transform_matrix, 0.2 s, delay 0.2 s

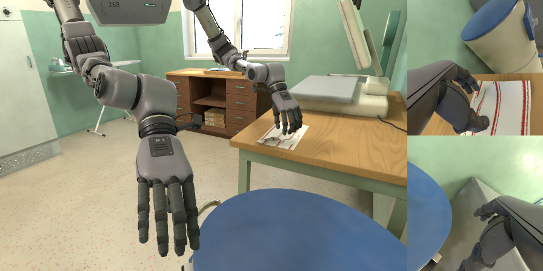R 732 -115 873, 22 -13 -97, 97 -11 23, 96, tips 15 -12 123, 26 105 124, 5 106 125, -16 106 122, -40 102 103. L 395 428 810, 5 7 -100, -96 28 -3, 51, tips 15 -14 124, 23 -78 126, 5 -82 125, -14 -80 122, -35 -81 110. Base. Camera 1012 -196 1136, -83 40 -38, 44 90 -4
right matrix: 0.136 0.967 0.216 0.732 0.985 -0.110 -0.131 -0.115 -0.103 0.230 -0.968 0.873; gripper: 0.096; thumb: 0.015 -0.012 0.123; index: 0.026 0.105 0.124; middle: 0.005 0.106 0.125; ring: -0.016 0.106 0.122; little: -0.040 0.102 0.103
left matrix: -0.275 -0.960 0.053 0.395 -0.958 0.279 0.073 0.428 -0.085 -0.031 -0.996 0.810; gripper: 0.051; thumb: 0.015 -0.014 0.124; index: 0.023 -0.078 0.126; middle: 0.005 -0.082 0.125; ring: -0.014 -0.080 0.122; little: -0.035 -0.081 0.110
base: 0.000 0.000 0.000

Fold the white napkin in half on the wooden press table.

right matrix: 0.137 0.967 0.216 0.732 0.985 -0.110 -0.131 -0.115 -0.103 0.231 -0.968 0.873
left matrix: -0.422 -0.905 0.051 0.389 -0.905 0.424 0.041 0.437 -0.059 -0.029 -0.998 0.804; gripper: 0.045; thumb: 0.015 -0.016 0.124; middle: 0.005 -0.079 0.125; ring: -0.014 -0.078 0.122; little: -0.034 -0.079 0.110
